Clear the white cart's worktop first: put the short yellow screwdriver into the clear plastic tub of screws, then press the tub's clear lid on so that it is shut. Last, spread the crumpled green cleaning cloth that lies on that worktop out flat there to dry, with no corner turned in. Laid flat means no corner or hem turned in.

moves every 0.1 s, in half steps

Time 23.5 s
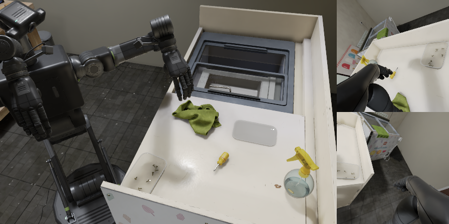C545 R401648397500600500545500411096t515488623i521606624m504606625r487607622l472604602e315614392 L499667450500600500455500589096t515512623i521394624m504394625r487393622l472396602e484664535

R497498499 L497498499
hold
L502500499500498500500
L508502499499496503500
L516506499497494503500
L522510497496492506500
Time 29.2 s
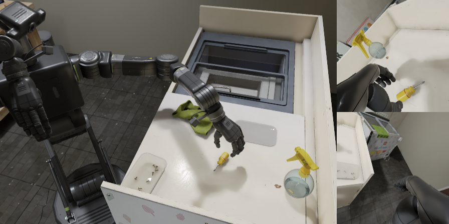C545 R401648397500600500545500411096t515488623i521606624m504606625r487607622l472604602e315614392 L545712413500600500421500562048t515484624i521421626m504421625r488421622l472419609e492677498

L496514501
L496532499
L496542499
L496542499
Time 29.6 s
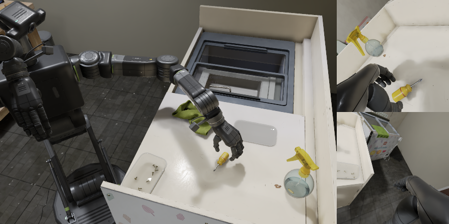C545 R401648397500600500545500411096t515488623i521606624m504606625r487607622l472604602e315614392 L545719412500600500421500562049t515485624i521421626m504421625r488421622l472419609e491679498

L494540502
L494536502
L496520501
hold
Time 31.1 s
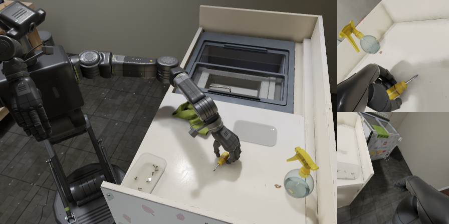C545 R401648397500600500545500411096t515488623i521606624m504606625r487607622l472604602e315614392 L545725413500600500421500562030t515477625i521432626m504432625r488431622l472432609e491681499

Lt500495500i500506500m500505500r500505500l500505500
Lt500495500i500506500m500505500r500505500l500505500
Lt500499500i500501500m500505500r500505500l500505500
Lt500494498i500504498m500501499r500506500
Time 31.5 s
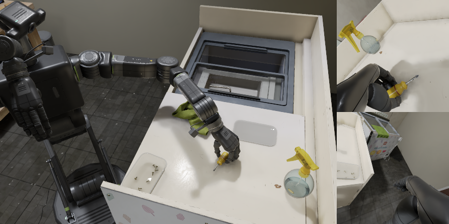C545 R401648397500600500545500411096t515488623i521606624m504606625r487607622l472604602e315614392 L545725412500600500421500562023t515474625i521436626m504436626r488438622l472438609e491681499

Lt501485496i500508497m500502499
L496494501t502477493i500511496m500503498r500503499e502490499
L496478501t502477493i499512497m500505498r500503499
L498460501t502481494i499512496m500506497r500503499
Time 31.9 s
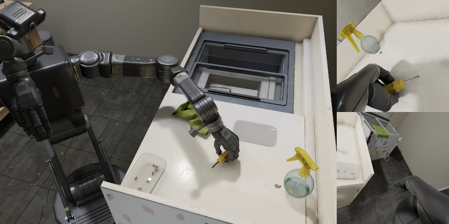C545 R401648397500600500545500411096t515488623i521606624m504606625r487607622l472604602e315614392 L545724413500600500421500562003t516459621i521443624m504439624r488442621l472440609e491679499

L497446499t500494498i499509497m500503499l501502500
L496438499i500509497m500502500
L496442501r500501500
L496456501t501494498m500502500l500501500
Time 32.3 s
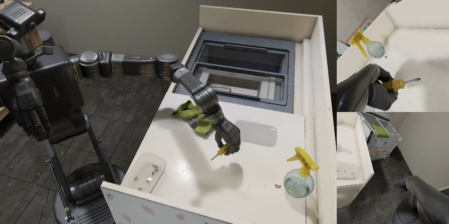C545 R401648397500600500545500411096t515488623i521606624m504606625r487607622l472604602e315614392 L545713412500600500421500562000t515457620i521447623m504443623r488444621l473442609e492676498

L498474501t502491497i499505499l500502500
Lt502490497i499505499m500502500r500501500
Lt500508504i500496502m500498502r500501501
Lt500511504i500501501m500501502r500503501l500504500
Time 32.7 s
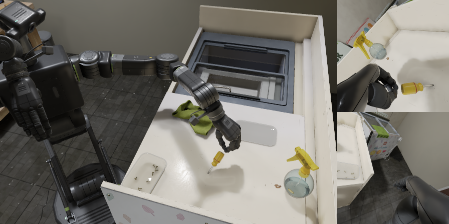C545 R401648397500600500545500411096t515488623i521606624m504606625r487607622l472604602e315614392 L545710412500600500421500562000t515456621i521446624m504444624r487445621l473444609e492676498

Li500502501m500502502r500504500
Li500504500m500504500r500503500
Li500503500m500505500
Lt500493498i500503499m500501499
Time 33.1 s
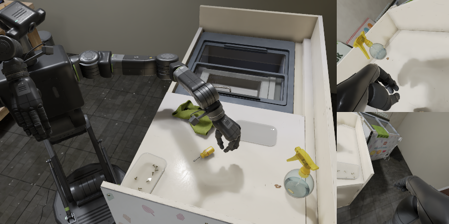C545 R401648397500600500545500411096t515488623i521606624m504606625r487607622l472604602e315614392 L545710412500600500421500562003t515466624i521449625m504447625r487449622l472447609e492676498

Lt500499500i500499500m500501500
Lt500496500i500500501m500501500
Lt500498501
Lt500497501
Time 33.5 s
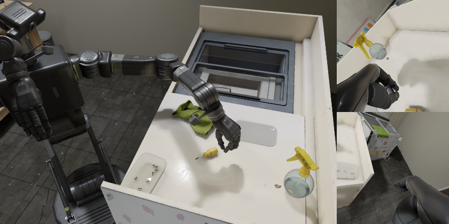C545 R401648397500600500545500411096t515488623i521606624m504606625r487607622l472604602e315614392 L545710412500600500421500562000t515462624i521448626m504449625r487449622l472447609e492676498

Lt500496500m500501500
Lt500498499i500502499
Lt501490496i500507497m500503499
L494496502500502500500t501488496i499508497l500499500
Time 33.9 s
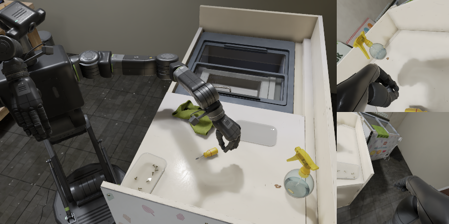C545 R401648397500600500545500411096t515488623i521606624m504606625r487607622l472604602e315614392 L545710412500600500421500562000t515459624i521449625m504450625r487449622l473447609e492676498

L490500508500508500500t501498499i500497500m500494501r499492501l499492501
L485504511500516500500t500516501i500486501m500484502r500482501l498481502
L482506514500520500500t500527501i501477501m499473501r500478500l500476500
L479506513500520500500i500482500m500481500r501486499
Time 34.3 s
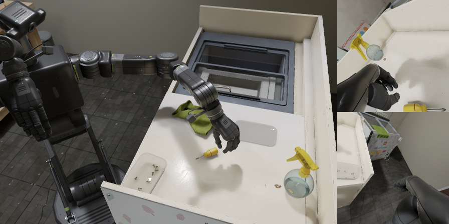C545 R401648397500600500545500411096t515488623i521606624m504606625r487607622l472604602e315614392 L542711414500600500428500569021t515471624i521436626m504435626r487433623l471430611e492676501

L481506513500520500500t500514500i500485499m500487499r500490499l501490499
L480504511500522500500r500493500l501495499
L481506513500522500500r500495500
L481506513500520500500
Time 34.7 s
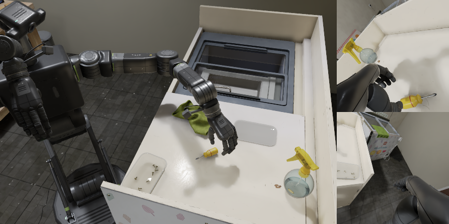C545 R401648397500600500545500411096t515488623i521606624m504606625r487607622l472604602e315614392 L539713416500600500439500579048t515485624i521422625m504422625r487422622l473419609e491677506

L482506514500520500500
L479506513500520500500
L481506513500520500500
L483504512500518500500
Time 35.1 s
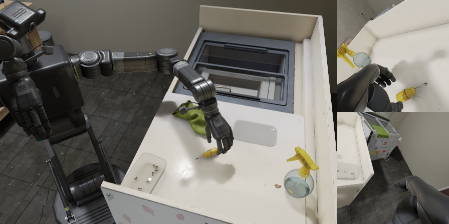C545 R401648397500600500545500411096t515488623i521606624m504606625r487607622l472604602e315614392 L535715419500600500451500587049t515485624i521422625m504422625r487421622l473419609e491677510

hold
hold
hold
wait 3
L497498499
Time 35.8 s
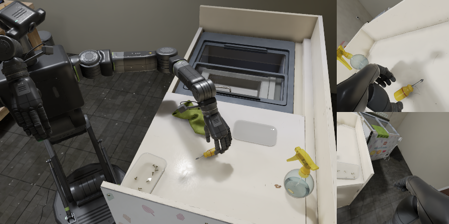C545 R401648397500600500545500411096t515488623i521606624m504606625r487607622l472604602e315614392 L534716420500600500455500589049t515485624i521422625m504422625r487421622l473419609e491677512

hold
hold
L498500501
L498518501
L498538501
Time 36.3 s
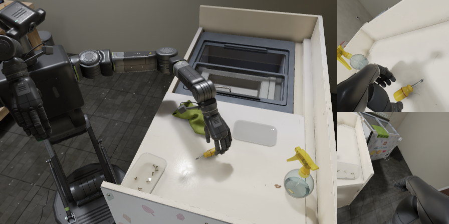C545 R401648397500600500545500411096t515488623i521606624m504606625r487607622l472604602e315614392 L534717420500600500455500589049t515485624i521422625m504422625r487421622l473419609e491677511

L498548501
L498544501
L497526499
hold
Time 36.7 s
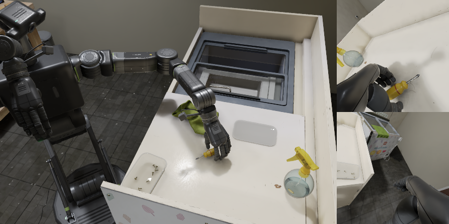C545 R401648397500600500545500411096t515488623i521606624m504606625r487607622l472604602e315614392 L535725420500600500455500589048t515485624i521422625m504422625r487421622l473419609e491679512

L496502501500498500500m500499500
Li499499500
hold
L497502499t501500500
Lt501495500i500505500m500505500r500505500l500506500
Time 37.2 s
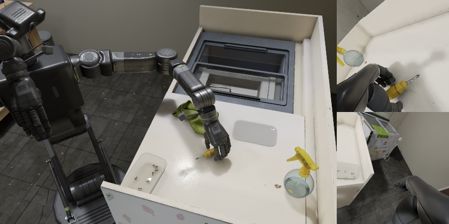C545 R401648397500600500545500411096t515488623i521606624m504606625r487607622l472604602e316614392 L534725420500600500454500589049t514485624i521422625m504422625r487421622l473419609e491679512

L497498499
Lm500505500r500505500l500506500
Lt500495500i500505500m500505500r500505500l500506500
Lt500496500i500505500m500505500r500505500l500505500
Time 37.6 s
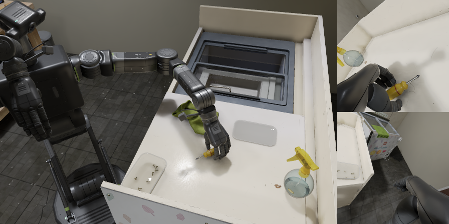C545 R401648397500600500545500411096t515488623i521606624m504606625r487607622l472604602e316614392 L534725420500600500454500589037t515480624i521427625m504429625r488428622l472428609e491679512

L498498501t500496500i500505500m500505500r500506500l500505500
Lt500495500i500505500m500505500r500506500l500505500
Lt500495500i500505500m500505500r500506500l500505500
L496486499t500495500i500505500m500505500r500506500l500505500
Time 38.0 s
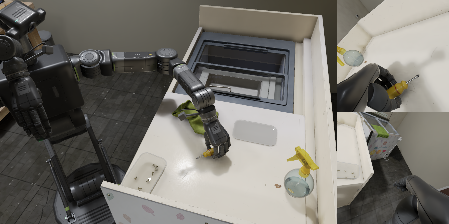C545 R401648397500600500545500411096t515488623i521606624m504606625r487607622l472604602e315614392 L534725420500600500454500589027t515476625i521433625m504435625r488436622l472434609e491679512

L489466497t500494500i500505500m500505500r500506500l500505500
L482444496t500499500i500505500m501500500r500506500l500505500
L478432497t500494499i500503499m500501500r500503500
L478432497t501484495i500507497m500503498e501480502
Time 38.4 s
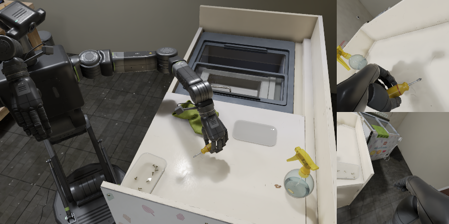C545 R401648397500600500545500411096t515488623i521606624m504606625r487607622l472604602e315614392 L531715419500600500454500589023t515474625i521436626m504437625r488442622l472439609e491678512

L482440497t503475492i500511496m500506498
L487458498t503475491i500513495m500507497
Lt502484494i499513496m500506498r500501500l500501500
L496494499t501492497i499506498m500504499r500502500l500502500
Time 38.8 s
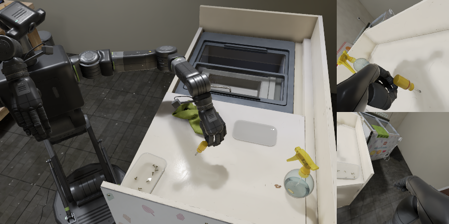C545 R401648397500600500545500411096t515488623i521606624m504606625r487607622l472604602e315614392 L530708419500600500454500589000t516454619i521445623m504444622r488442622l472440609e491675512

Li499507499l500502500
Lt499510506i501497503m500499503r500505500l500504500
Lt499508506i501499502m500500503r500506500l500505500
Lt499505504i501502501m500501502l500505500
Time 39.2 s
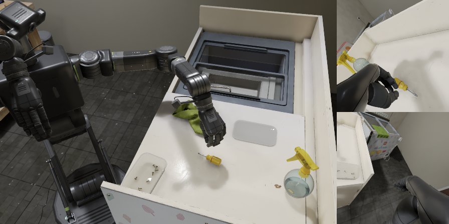C545 R401648397500600500545500411096t515488623i521606624m504606625r487607622l472604602e315614392 L529708419500600500454500589002t515461624i521443625m504444625r487448622l472445609e491675512

Lt500497501i500505500m500505500
Li500505500m500505500
Lt500496498i500502499m500501499
Lt501486495i499507497m500503498
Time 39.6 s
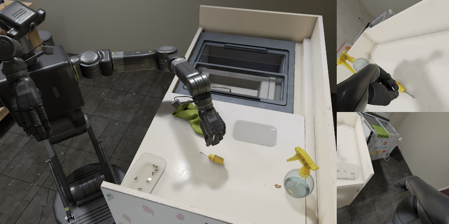C545 R401648397500600500545500411096t515488623i521606624m504606625r487607622l472604602e315614392 L529708419500600500454500589000t515458624i521447625m504448625r488449622l472447609e491675511

Lt503477490i499512495m500506497
Lt502482493i499510496m500505498
Lt501493498i499506498m501502500
L499498498499504498500t501499500i499504499m501500500
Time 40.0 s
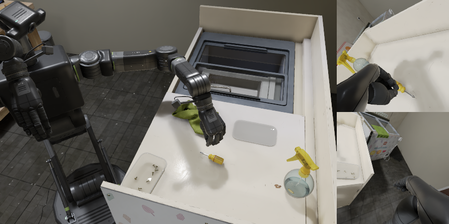C545 R401648397500600500545500411096t515488623i521606624m504606625r487607622l472604602e315614392 L530708419500600500454500589000t514455623i521447626m504449625r488449622l472447609e491675511

L503500495499516496500t501506500i500496500m500494501r499493501l499494501
L508504491500532494500t500519501i501485501m500487501r500486501l499483502
L509506489499540492500t500528501i501481501m500477501r500476500l499479501
L509506489499540492500i500480500m500483500l501480499
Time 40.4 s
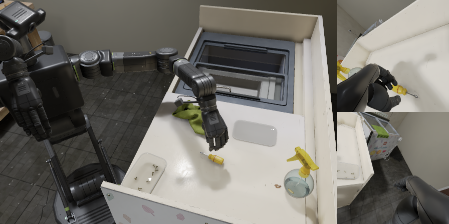C545 R401648397500600500545500411096t515488623i521606624m504606625r487607622l472604602e315614392 L532709417504600499475502597031t515477625i522431627m504432626r487430623l471429611e491676509

L509504489499540492500i499488499m500486499r500488499
L511504490499542492500r500495499l502494499
L511506490499542492500
L510508491499540492500
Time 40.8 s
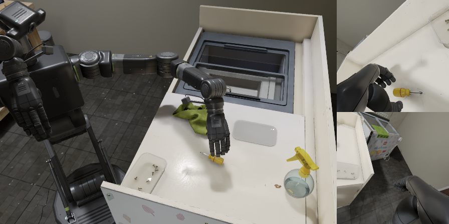C545 R401648397500600500545500411096t515488623i521606624m504606625r487607622l472604602e315614392 L535711414509600497504503600047t515484625i521422625m504422625r487422622l473420609e492677503

L509506489499540492500
L510506491499540492500
L510504491499540490500
L510504491499540490500
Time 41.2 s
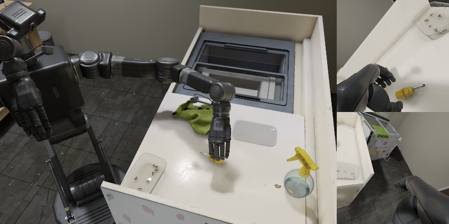C545 R401648397500600500545500411096t515488623i521606624m504606625r487607622l472604602e315614392 L537713412514599493533502595048t515485625i521422625m504422625r487422621l473420609e491678495

L510506491501540491500
L510506491501538491500
L504502494500524494500
hold
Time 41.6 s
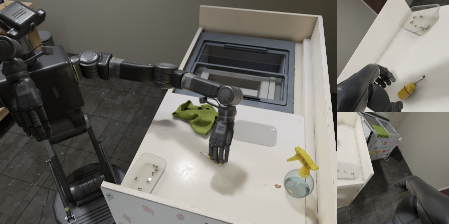C545 R401648397500600500545500411096t515488623i521606624m504606625r487607622l472604602e315614392 L539714410516598490552500585048t515485625i521422625m504422625r487422621l473420609e490677483

hold
L499496503500500500500
hold
hold
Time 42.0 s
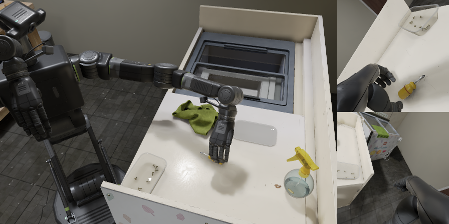C545 R401648397500600500545500411096t515488623i521606624m504606625r487607622l472604602e315614392 L539714410516598490552500585048t515485625i521422625m504422625r487422621l473420609e490677483

hold
L494518502
L494538502500496500500
L494550502
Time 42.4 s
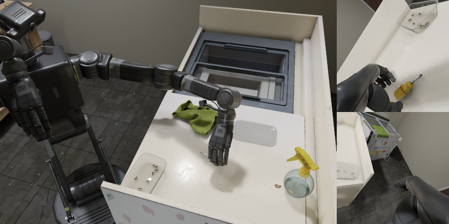C545 R401648397500600500545500411096t515488623i521606624m504606625r487607622l472604602e315614392 L539720410516598490551500586048t515485625i521422625m504422625r487422621l473420609e490679484

L494546502500496500500e502516512
L494528502
L496508501
hold
hold
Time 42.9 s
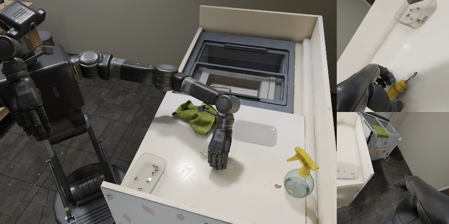C545 R401648397500600500545500411096t515488623i521606624m504606625r487607622l472604602e315614392 L539725410516598491550500587048t515485625i521422625m504422625r487422621l473420609e490681486

hold
Lt500492500i500505500m500505500r500505500l500504500
hold
Li500505500r500505500l500504500
Lt500495500i500505500m500504500r500505500l500504500
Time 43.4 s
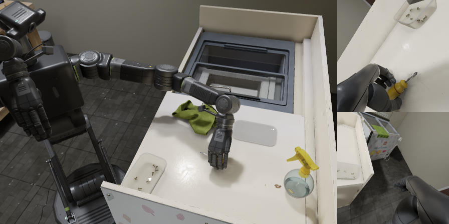C545 R401648397500600500545500411096t515488623i521606624m504606625r487607622l472604602e315614392 L539725410516598491550500587036t515477625i521427625m504427625r487427622l473424609e490681486

Lt500495500i500505500m500504501r500505500l500504500
Lt500495500i500505500m500504501r500505500l500504500
Lt500495500i500505500m500505500r500505500l500505500
Lt500495500i500505500m500506500r500505500l500505500
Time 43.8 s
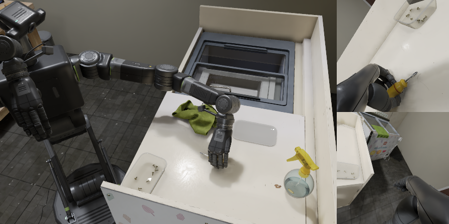C545 R401648397500600500545500411096t515488623i521606624m504606625r487607622l472604602e315614392 L539725410516598491550500587025t515472625i521432626m504432626r487433622l473429609e490681486

Lt500500499i500506500m500506500r500505500l500505500
Lt500496498i500502499m500501499l500506500
Lt501491497i500503498m500501498
Lt501486496i500504498
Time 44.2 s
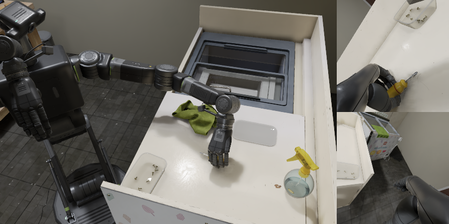C545 R401648397500600500545500411096t515488623i521606624m504606625r487607622l472604602e315614392 L539725410516598491550500587023t515471624i521434625m504433625r487438622l472436609e490681486

Lt501488497i500505499m500503499
Li500506499
hold
Lt500491498m500504499
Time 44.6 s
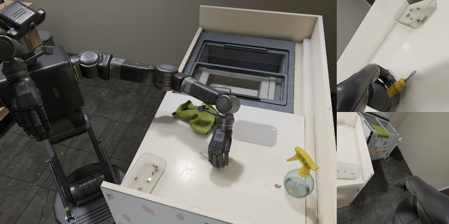C545 R401648397500600500545500411096t515488623i521606624m504606625r487607622l472604602e315614392 L539725410516598491550500587021t515469624i521434625m504433625r487438622l472437609e490681486

hold
hold
L496490501
L496482501
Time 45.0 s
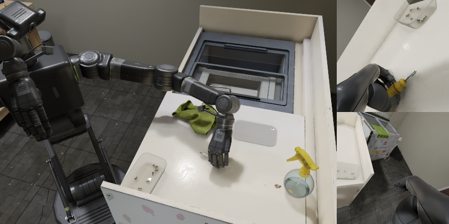C545 R401648397500600500545500411096t515488623i521606624m504606625r487607622l472604602e315614392 L539725410516598491550500587021t515470624i521434625m504433625r487438622l472437609e490681486

L498474501
L496470501
L494462500
L490458501
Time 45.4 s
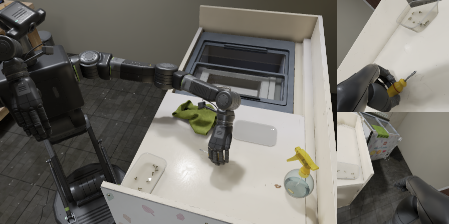C545 R401648397500600500545500411096t515488623i521606624m504606625r487607622l472604602e315614392 L539719410516598491550500587021t515470624i521434625m504433625r487438622l472437609e490679486

L484456503
L480460504
L484474503
L492488501
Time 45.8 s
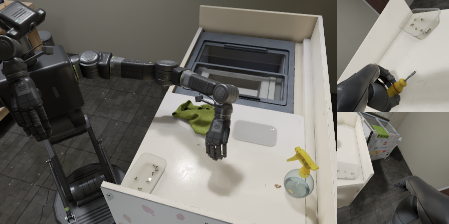C545 R401648397500600500545500411096t515488623i521606624m504606625r487607622l472604602e315614392 L536712411516598491550500587021t515470624i521434625m504433625r487438622l472437609e491677489

hold
hold
hold
L474492498499482498500
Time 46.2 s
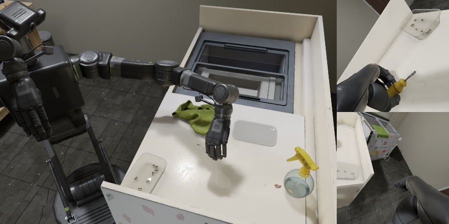C545 R401648397500600500545500411096t515488623i521606624m504606625r487607622l472604602e315614392 L536712410516598491550500587021t515470624i521434625m504433625r487438622l472437609e491677488

L450488495499464498500
L431488495500452500500
L423486492500450500500
L423486490500448500500
